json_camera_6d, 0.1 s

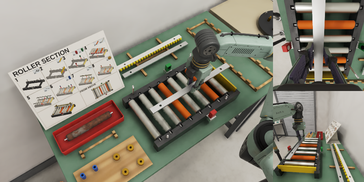R 234 -26 964, 2 54 84, -55 -70 46, 24. Base. Camera 1815, -2 -55 -84
{"arm": {"position": [0.234, -0.026, 0.964], "rotation": [-0.836, 0.472, -0.281, -0.549, -0.700, 0.457], "gripper": 0.024}, "base": [0.000, 0.000, 0.000]}

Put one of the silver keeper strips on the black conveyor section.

{"arm": {"position": [0.245, 0.009, 0.947], "rotation": [-0.835, 0.471, -0.285, -0.550, -0.695, 0.464], "gripper": 0.012}, "base": [0.000, 0.000, 0.000]}
